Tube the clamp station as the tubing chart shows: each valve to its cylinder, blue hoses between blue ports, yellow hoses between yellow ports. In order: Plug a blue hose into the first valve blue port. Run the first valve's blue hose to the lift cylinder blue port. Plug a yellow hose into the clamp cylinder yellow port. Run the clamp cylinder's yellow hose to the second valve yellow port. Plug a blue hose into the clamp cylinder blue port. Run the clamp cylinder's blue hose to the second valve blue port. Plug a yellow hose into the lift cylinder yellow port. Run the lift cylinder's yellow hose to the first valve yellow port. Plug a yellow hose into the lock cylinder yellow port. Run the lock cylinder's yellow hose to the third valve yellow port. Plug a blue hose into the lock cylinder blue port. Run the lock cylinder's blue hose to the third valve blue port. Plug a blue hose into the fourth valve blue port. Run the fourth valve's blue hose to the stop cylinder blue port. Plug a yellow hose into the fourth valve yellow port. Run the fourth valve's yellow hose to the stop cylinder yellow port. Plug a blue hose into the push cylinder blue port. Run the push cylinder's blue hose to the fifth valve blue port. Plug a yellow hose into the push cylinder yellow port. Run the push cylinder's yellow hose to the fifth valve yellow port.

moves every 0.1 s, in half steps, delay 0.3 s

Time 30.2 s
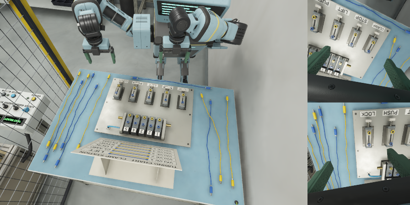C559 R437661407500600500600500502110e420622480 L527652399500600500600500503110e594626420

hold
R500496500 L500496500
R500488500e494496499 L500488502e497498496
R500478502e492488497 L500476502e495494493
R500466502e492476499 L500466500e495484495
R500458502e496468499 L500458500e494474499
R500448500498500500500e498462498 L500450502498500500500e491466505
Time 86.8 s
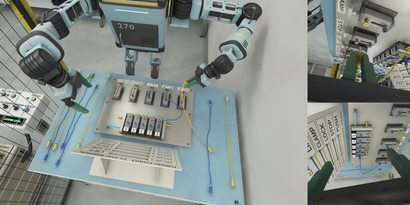C559 R437643341537593504490500600110e397612410 L549691394434575506492501400011e622628454

L500526502
hold
L500502500
hold
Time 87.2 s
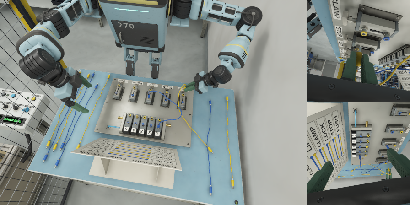C559 R437643341537593504490500600110e397612411 L548700393430571512484501401011e620628447

hold
L500512498
L500524498
L500526498
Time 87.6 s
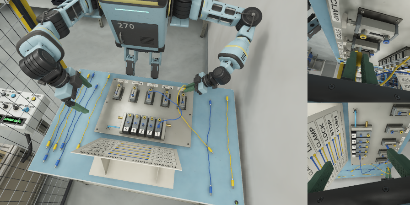C559 R437643341537593504490500600110e397612411 L548701393431571511484501401011e620628447

L502520498
L500516500
L500512500
L500512498
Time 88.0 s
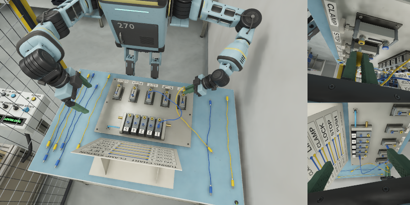C559 R437643341537593504490500600110e397612411 L548705392431571512484501401011e619629445

L500512500
hold
L500506500500500500500
hold
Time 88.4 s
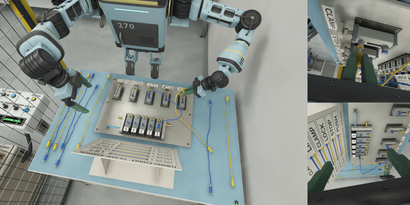C559 R437643341537593504490500600110e397612411 L548708392431571511484501401011e619629443

hold
L498506500
L498510500
L498516500
L498516500
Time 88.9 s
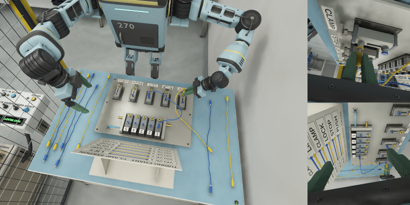C559 R437643341537593504490500600110e397612411 L548708392430571511484501401011e619629443

L498520500
L498524500
L498526500
L498524500
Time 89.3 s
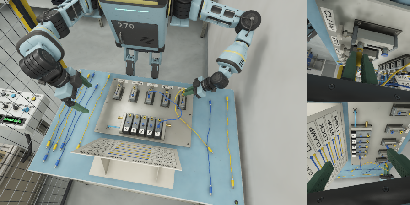C559 R437643341537593504490500600110e397612411 L548709392430570511484500401011e618629443

L498530500
L500502500500500498500
hold
hold
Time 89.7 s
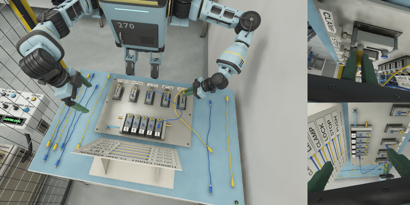C559 R437643341537593504490500600110e397612411 L548710392429570512484500401011e618630442

hold
hold
hold
L500498500500500498500
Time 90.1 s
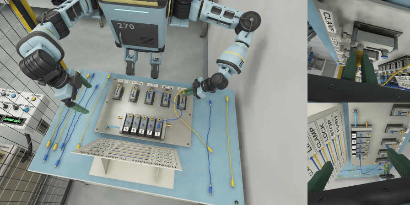C559 R437643341537593504490500600110e397612410 L548710392430570512484501401011e618630442

L500496500
hold
hold
L500500500
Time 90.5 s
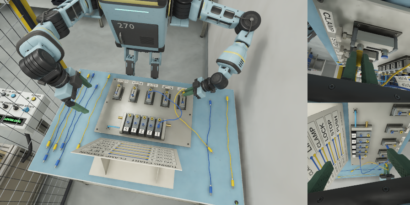C559 R437643341537593504490500600110e397612411 L548710392430571511484500401011e618630442

hold
hold
hold
R500502500 L500500500500500500517
hold
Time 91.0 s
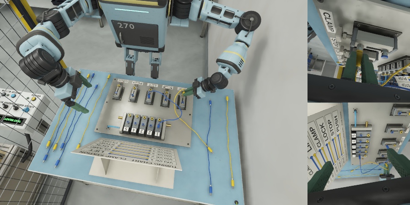C559 R437643341537593504490500600110e397612411 L548710392430571511484500401011e618630442

hold
hold
L504494501
L512478500
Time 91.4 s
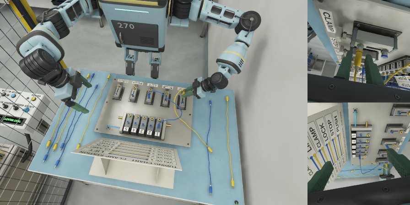C559 R437643341537593504490500600110e397612411 L548710392430571511484500401028e618630442

L522458497500500498500
L526438497499504494500
L526426497498508486500
L518428498497510478500
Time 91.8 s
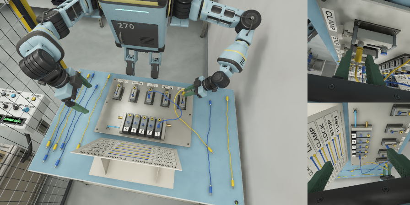C559 R437643341537593504490500600110e397612411 L550707392430571511484500401028e619629444

L512434496494514472500
L509438493492516469500
L508444485492516467500
L509454473492516467500
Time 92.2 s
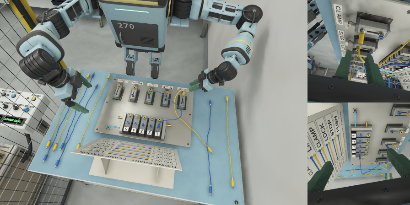C559 R437643341537593504490500600110e397612411 L554692391440579513478500402028e621627450

L511466460490516469500
L512482450490516469500
L513498444488516469500e474478441
L512508440486516470500
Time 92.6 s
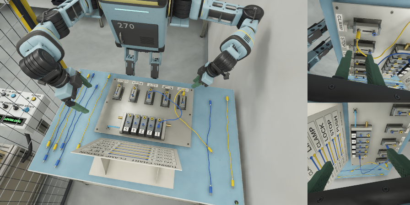C559 R437643341537593504490500600110e397612411 L557681387462592513467500406028e619624445

L512514440484516470500
L511520442484516470500
L511520442484516470500
L513520442482516470500
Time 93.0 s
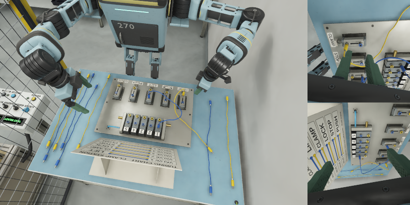C559 R437643341537593504490500600110e397612410 L559680375485599507456500410028e614620433

L513522442482516472510
L513522444480516472500
L513522444478516473500e476494471
L515522442479516475500
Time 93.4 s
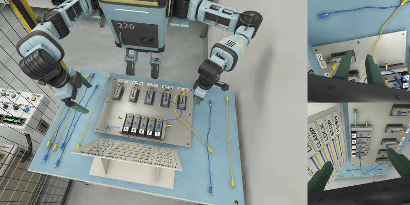C559 R437643341537593504490500600110e397612411 L562685362507600495445500416029e608619423

L515520442479516475500
L515522444479516475500
L517526443477516475500
L519528443475516477500
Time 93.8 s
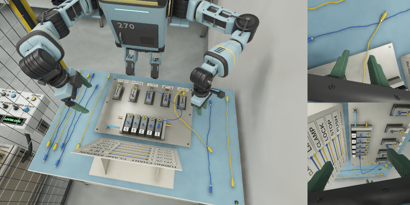C559 R437643341537593504490500600110e397612411 L565689350525595479435500424038e602618417

L519530445475516477500
L521532447473516477500
L524538450473516479500
L526542454473516479500
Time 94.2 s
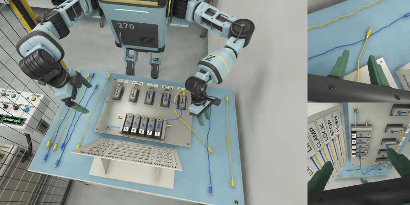C559 R437643341537593504490500600110e397612411 L569695337538583460427500432038e598621412

L527546456473516481500e486530488
L529550458476516483500
L529550462478512487500
L524542471485506492500
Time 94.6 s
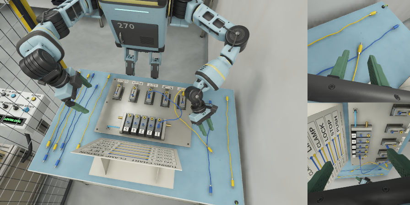C559 R437643341537593504490500600110e397612411 L574703327544567440419500441038e595627409

L518528482494504497500
L509512491
hold
hold
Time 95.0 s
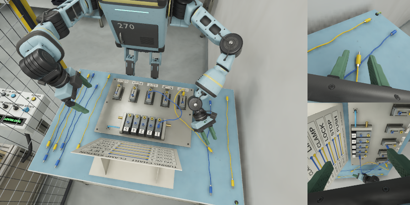C559 R437643341537593504490500600110e397612410 L579712319544555429415500448038e591634407

L503514494500496500482
L504528487498494500500
L504542483498494500500
L504548483500494500500
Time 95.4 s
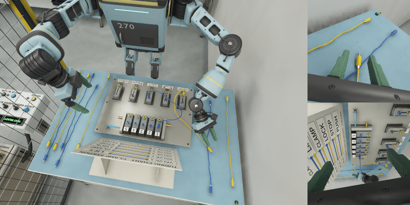C559 R437643341537593504490500600110e397612410 L580713318544555428415500448038e591635406

L502544488
L501534494
L502522500
L500512502
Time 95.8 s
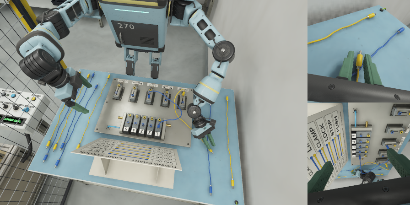C559 R437643341537593504490500600110e397612410 L581722315547554430417500444020e585641403

L500510502
hold
hold
hold
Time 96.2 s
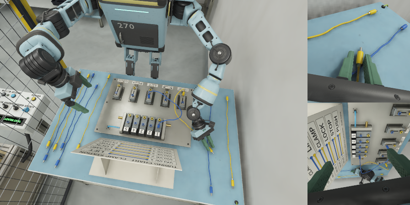C559 R437643341537593504490500600110e397612410 L581725314547554430417499444020e583645403

L500510502502500500480
hold
hold
L504510503
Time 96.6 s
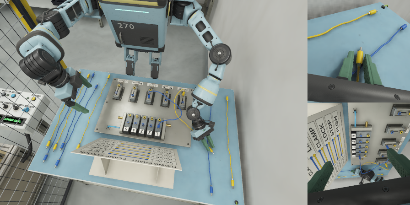C559 R437643341537593504490500600110e397612410 L581726314547553430417499444020e583645403

hold
hold
L506502503
L508494503
